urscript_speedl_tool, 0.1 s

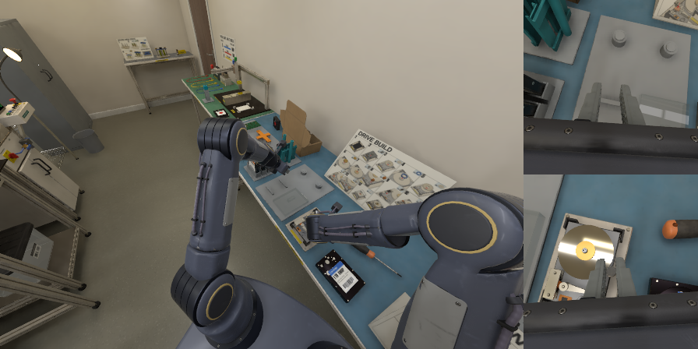R 248 648 334, 38 82 43, 75 -1 -66, 12. L 116 609 631, 49 77 42, 65 0 -76, 24. Camera 735, 0 72 70, 100 0 0

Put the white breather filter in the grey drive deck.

speedl(in_tool([-0.114, -0.171, -0.030, 0.29, 0.03, -0.49]), a=5) # right
rq_move(255) # right
speedl(in_tool([0.000, 0.000, 0.000, 0.00, 0.00, 0.00]), a=5) # left
rq_move(200) # left
